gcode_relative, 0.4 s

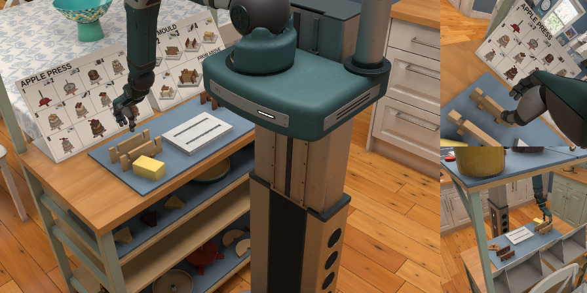R 70 -578 130, -2 1 -100, 2 -100 -1, 37, tips 15 21 124, 21 73 125, 4 73 125. Base. Camera 704 592 961, -54 -61 -59, -73 69 -4

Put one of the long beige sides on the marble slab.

G91 G1 X-2.4 Y-5.5 Z-26.4 A-0.1 B0.0 C-0.4 S37.2
